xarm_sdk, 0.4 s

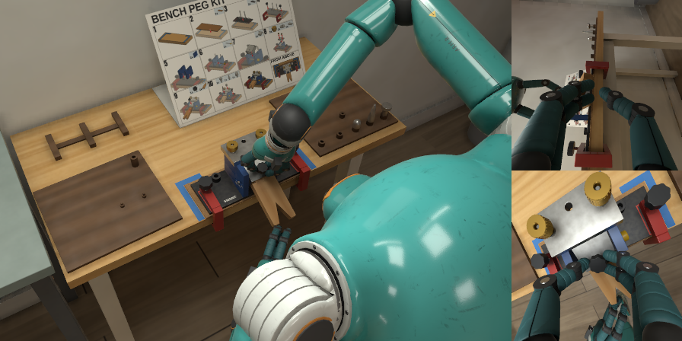R 438 -1 95, 38 -1 -92, -40 -90 -16, 18, tips 0 -18 145, 12 17 146, -12 17 146. L 313 19 -7, 64 -77 0, 1 0 -100, 6, tips 0 12 145, 12 -11 147, -12 -11 147. Base. Camera -166 425 934, 54 -37 -75, -53 -85 3
right.set_servo_cartesian([438.2, -0.9, 95.3, -170.4, -20.6, -27.3])
right.set_gripper_position(120)
right.move_thumb(0.0, -18.2, 145.2)
right.move_index(11.5, 16.9, 146.5)
right.move_middle(-11.5, 16.7, 146.4)
left.set_servo_cartesian([313.0, 19.1, -6.9, -89.7, 0.2, -140.5])
left.set_gripper_position(41)
left.move_thumb(0.0, 12.2, 145.4)
left.move_index(11.5, -11.2, 146.5)
left.move_middle(-11.5, -10.8, 146.7)
base.move(0.0, 0.0, 0.0)

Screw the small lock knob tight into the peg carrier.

right.set_servo_cartesian([438.9, -2.5, 95.2, -158.2, -6.6, -74.8])
right.set_gripper_position(6)
right.move_thumb(0.0, -4.4, 140.0)
right.move_index(11.5, 5.4, 142.6)
right.move_middle(-11.5, 4.9, 143.2)
left.set_servo_cartesian([312.9, 18.9, -6.6, -89.7, 0.3, -140.5])
left.set_gripper_position(44)
left.move_thumb(0.0, 12.0, 145.5)
left.move_index(11.5, -11.5, 146.6)
left.move_middle(-11.5, -11.1, 146.9)
base.move(0.2, 0.0, 0.0)
